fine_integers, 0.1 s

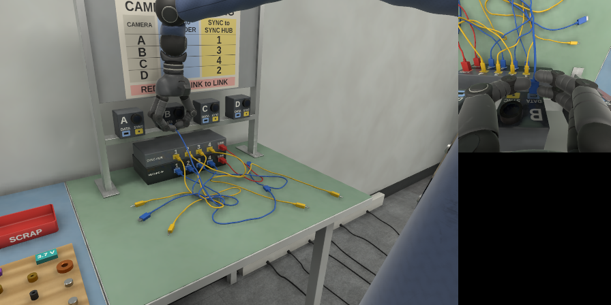R 941 -8 995, 2 5 -100, -5 100 5, 8, tips 0 -18 158, 15 9 160, -15 15 160. Base. Camera 63 336 1296, 78 -50 -38, -53 -85 2
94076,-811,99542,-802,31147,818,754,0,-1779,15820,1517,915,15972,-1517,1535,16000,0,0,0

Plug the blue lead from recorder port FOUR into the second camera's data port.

94406,-726,99519,-792,31122,801,0,0,-235,14891,1517,-308,15220,-1517,186,15313,2,6,-1
